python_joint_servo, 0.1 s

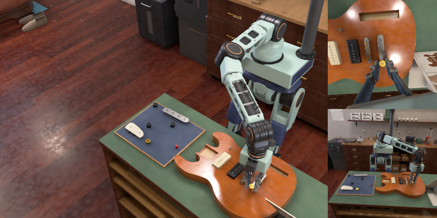R joints 0 80 72 61 -72 79 48, 598 310 923, 0 0 -100, -17 99 0, 21. Torso joints 429. Base. Camera 1390 715 2097, -51 -54 -67, -68 73 -7
arm.servo_j([-0.006, 1.394, 1.251, 1.059, -1.252, 1.387, 0.833])
arm.gripper.move(0.021)
torso.move(0.429)
base.move(0.000, 0.000, 0.000)

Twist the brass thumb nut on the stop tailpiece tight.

arm.servo_j([-0.009, 1.381, 1.229, 1.061, -1.229, 1.374, 1.256])
arm.gripper.move(0.011)
